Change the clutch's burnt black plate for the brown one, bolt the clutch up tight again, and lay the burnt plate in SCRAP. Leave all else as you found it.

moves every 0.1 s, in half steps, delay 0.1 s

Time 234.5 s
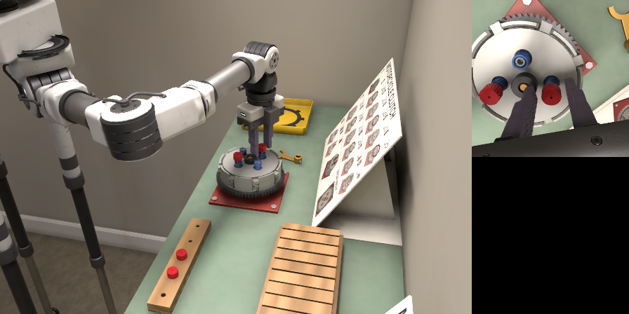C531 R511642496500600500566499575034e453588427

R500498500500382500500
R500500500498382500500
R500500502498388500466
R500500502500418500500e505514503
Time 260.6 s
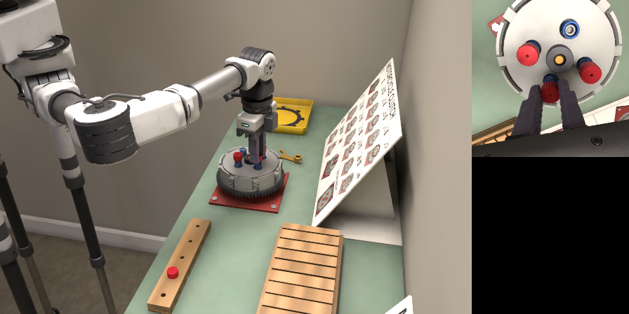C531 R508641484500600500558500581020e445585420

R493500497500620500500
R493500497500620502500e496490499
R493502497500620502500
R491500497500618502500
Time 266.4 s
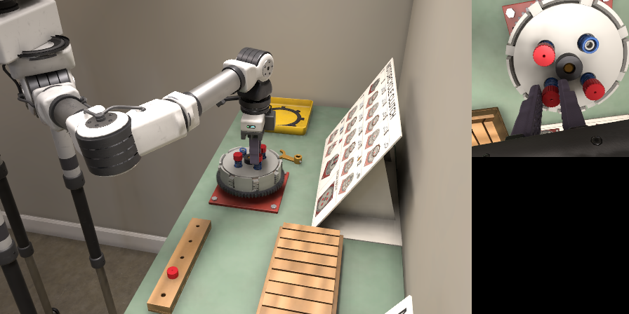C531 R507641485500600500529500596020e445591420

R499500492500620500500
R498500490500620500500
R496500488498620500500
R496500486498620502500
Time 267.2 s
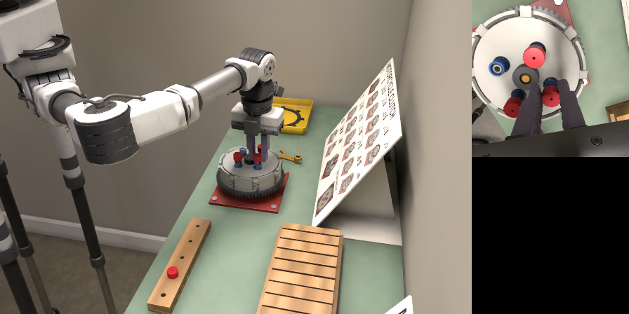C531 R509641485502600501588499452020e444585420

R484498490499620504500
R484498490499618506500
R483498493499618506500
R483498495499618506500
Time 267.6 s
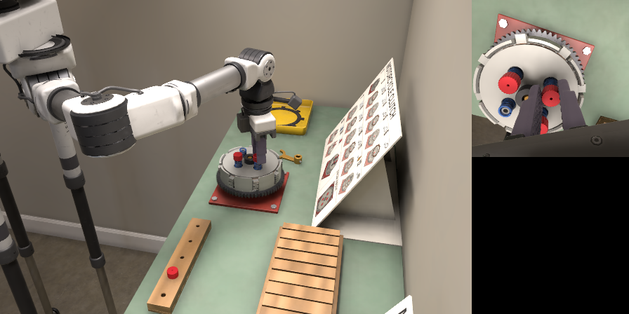C531 R510641484503600501517500401020e444581420

R483498497501618506500
R484498499501618506500e496482503
R484498501503618506500
R486498500503618504500
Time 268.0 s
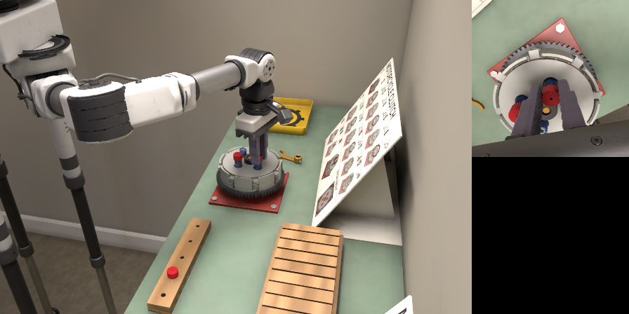C531 R509641484502600499442501418020e443576421

R486498502503618504500
R488498504503612504514
R491498506502582502500
R493498505502548502500
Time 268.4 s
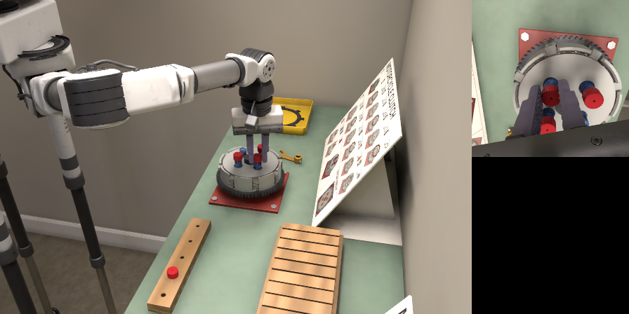C531 R508641483501600499400501493020e443570423

R496498501502522502500
R500502498502498502500
R500502500500450500500
R500500500500406500500e503528491
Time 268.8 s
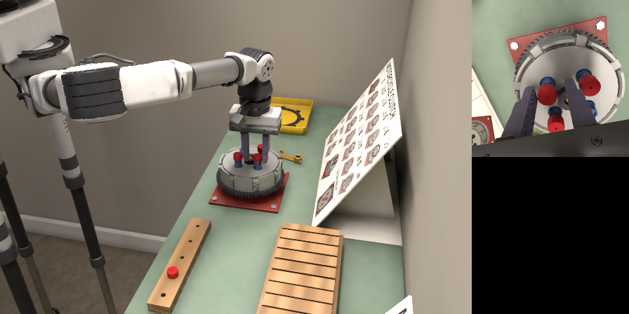C531 R507641484500600500403500523034e442569423

R500500500500386500500
R500500500500382500500
R500500500500382500500
R500500500500382500500
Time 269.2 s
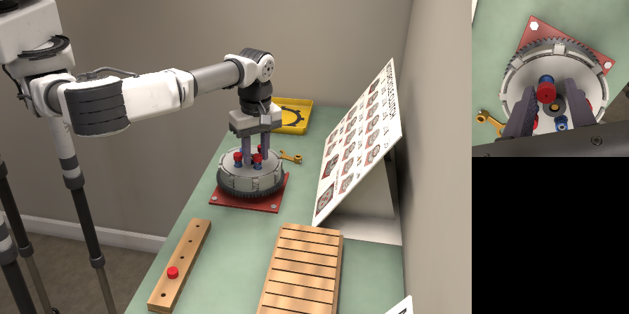C531 R507641484500600500415500447034e443575421

R500500500500382500500
R500500500500382500500
R500500500500382500500
R500500500500382500500e504524497
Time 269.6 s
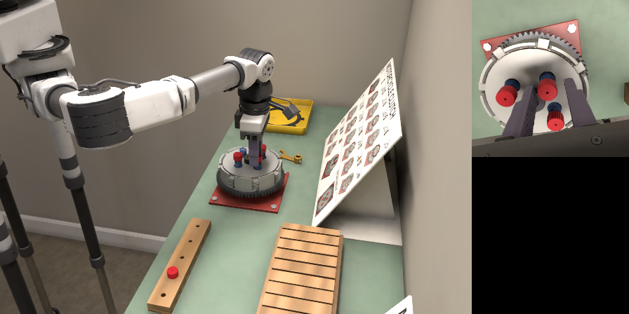C531 R507641484500600500488500401034e443579420

R500500500500382500500
R502500500500382500500
R500500500500382500500
R500500500500382500500
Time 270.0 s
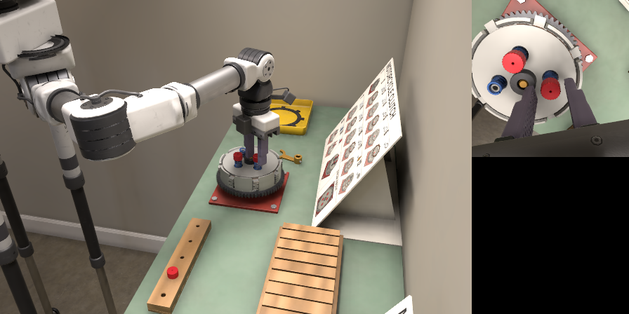C531 R508641484500600500570500428034e444584420

R500500500500382500500
R500500500500382500500
R500500500500382500500
R498500500500382500500
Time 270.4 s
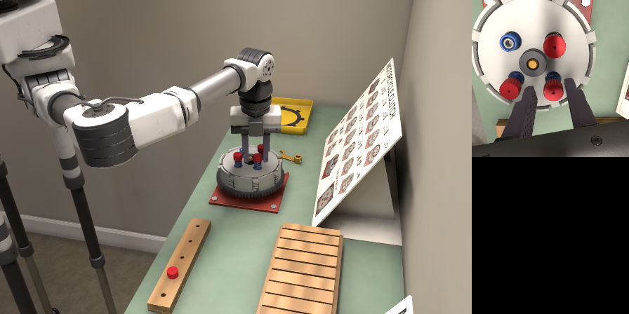C531 R508641484500600500600500510034e444587420

R498500500500382500500e502518500
R500500500500384500500
R502498500500384500500
R500498500500382500500
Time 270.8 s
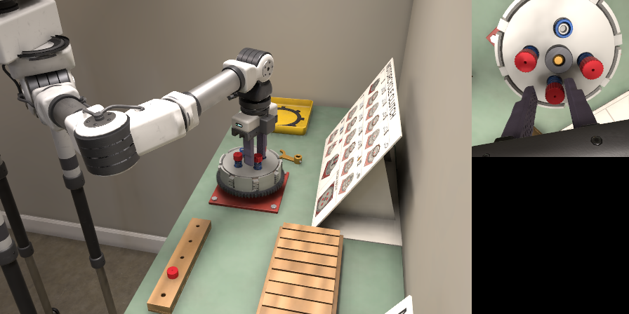C531 R507641484500600500555500583034e444590419

R500500500500382500500
R500502500500388500466
R500502500498418500500
R500500500498452500500
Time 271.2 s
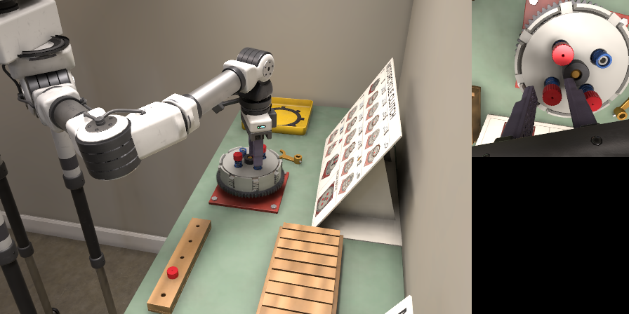C531 R507641484500600501471499596034e444592419

R500498500500478500500
hold
hold
hold
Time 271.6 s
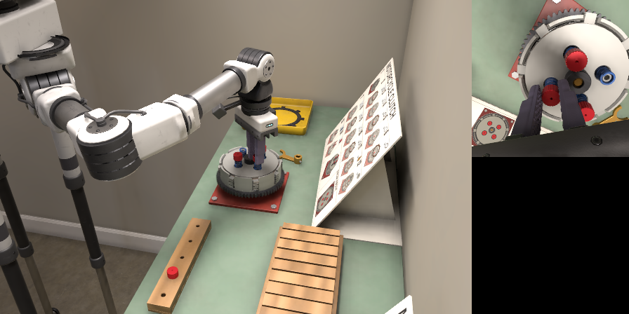C531 R507641484500600500451500587020e445592419

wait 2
R500500502500550500500
R500500502500600500500e500496500
R500500500500616500500
R500500498500616500500
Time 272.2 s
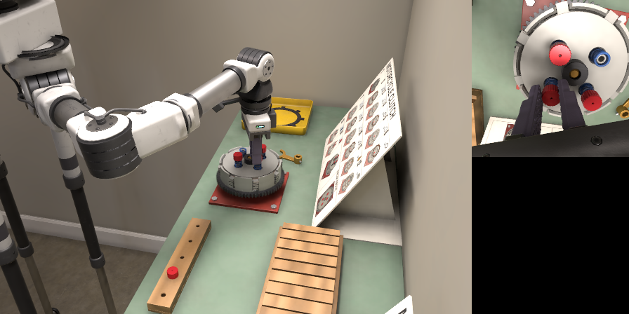C531 R507641484500600500496500600020e445592420

R501500496500618500500
R501500494500620500500
R501500494500620500500e495496497
R499500492500618500500
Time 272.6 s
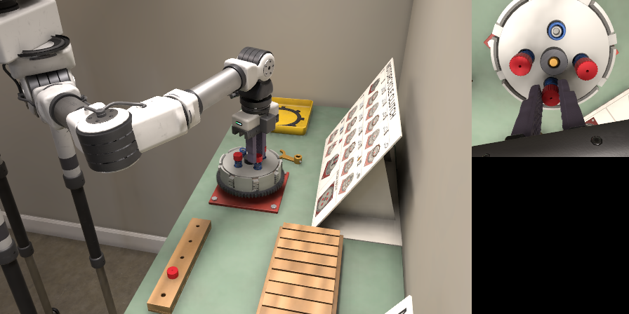C531 R508641485500600500575500566020e445589420

R496500490500618500500
R494500489498620500500
R494500489498620500500
R492500489498620502500
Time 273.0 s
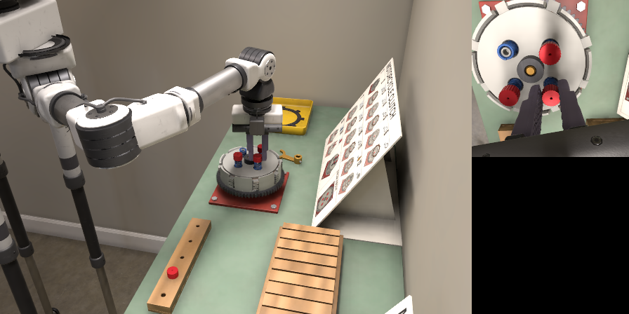C531 R509641485501600501599499483020e445587420

R490500489496620503500
R488500490497618505500
R487500492499618504500
R485500494499618504500e496484501
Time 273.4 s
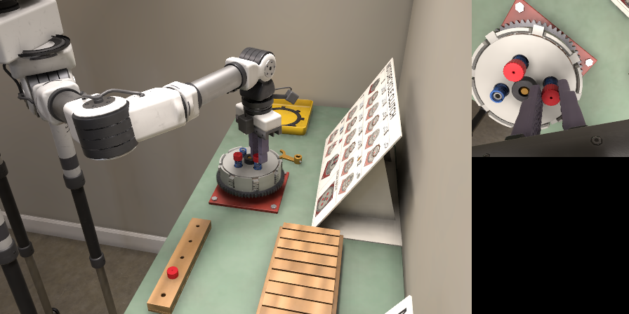C531 R509641485502600501548500412020e444583420

R483500495499618506500
R483500497501618506500
R484500499501618506500
R484500499501618506500
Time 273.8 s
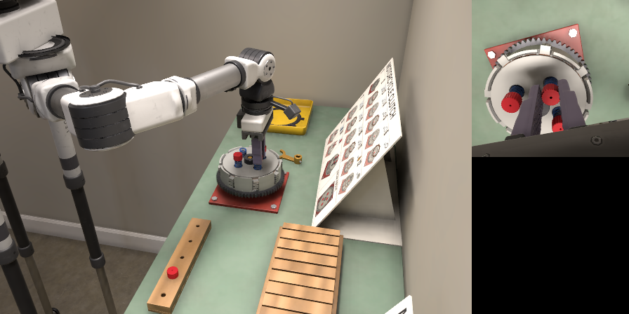C531 R509641484502600500462501408020e443579420

R484500501503618506500
R486500502503616506500e496482503
R486500502503616504500e497482505
R488500504503612504514e497478505
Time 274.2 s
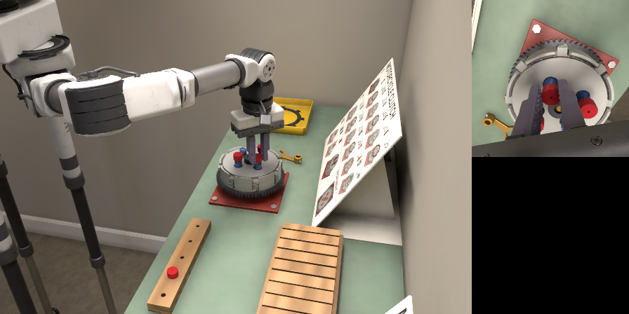C531 R509641483501600499404501472020e443574422

R490500504503582504500e496484503
R492498503502546502500
R496498501500522502500
R500500500500498502500
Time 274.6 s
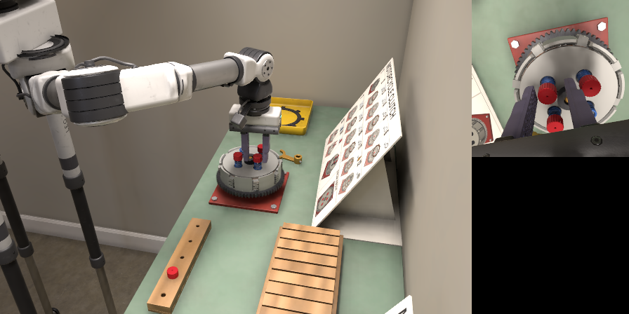C531 R507641484500600500403500524034e442570423

R502502500500450500500
R500500500500406500500
R500500500500386500500
R500500500500382500500
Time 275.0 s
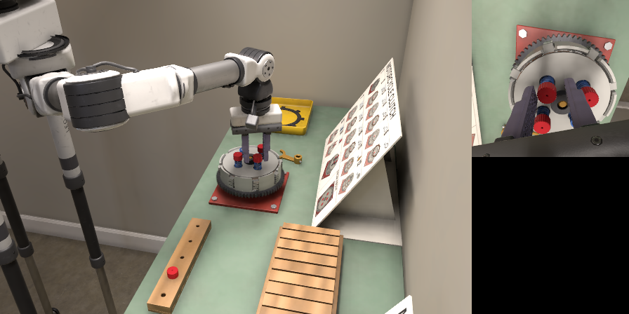C531 R507641484500600500402500478034e443572422

R500500500500382500500
R500500500500382500500
R500500500500382500500e503532493
R500500500500382500500
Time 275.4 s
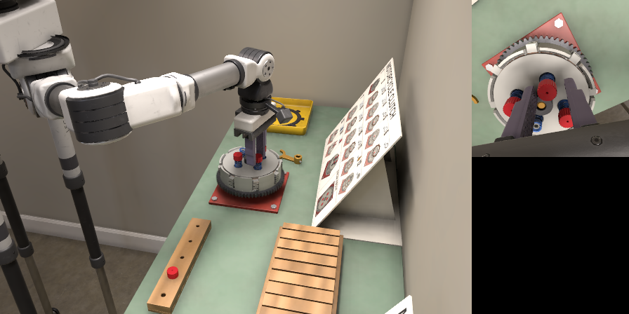C531 R507641484500600500446500416034e443577421

R498502500500382500500
R498502500500382500500
R500500500500382500500
R500500500500382500500
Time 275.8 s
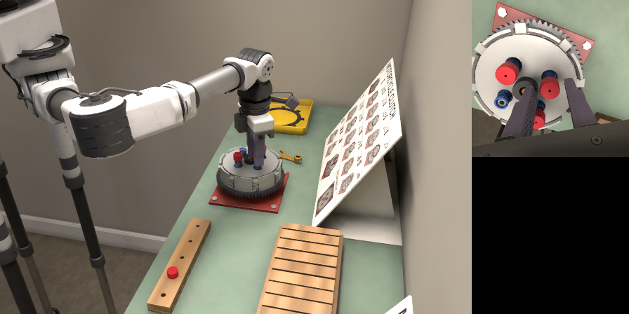C531 R507641484500600500543500409034e444582420

R500502500500382500500
R500502500500382500500
R500500500500382500500
R500500498500382500500
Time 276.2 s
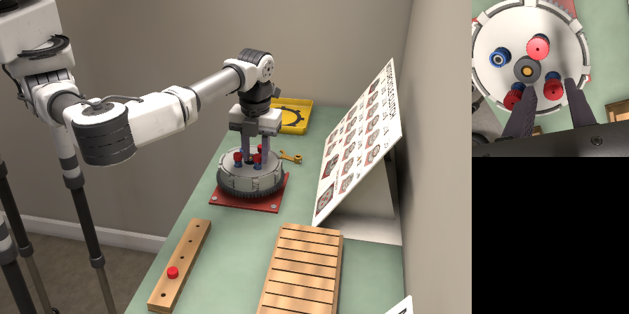C531 R507642484500600500597500477034e444586420

R500500500500384500500
R500500500500384500500e504518501
R500500500500382500500
R500500500500382500500
